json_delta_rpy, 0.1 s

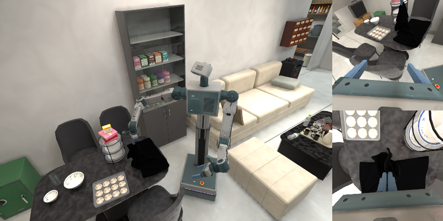R 447 -596 1054, 8 -14 -99, -70 -71 5, 3. L 665 27 1099, 1 -83 -56, -94 19 -29, 110. Camera 1448 114 2162, -79 -28 -55, -29 96 -8

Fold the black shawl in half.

{"right": {"position": {"x": 9.4, "y": 8.5, "z": 13.3}, "rotation": {"roll": -0.1, "pitch": -1.1, "yaw": 0.2}, "grip": 0.00}}
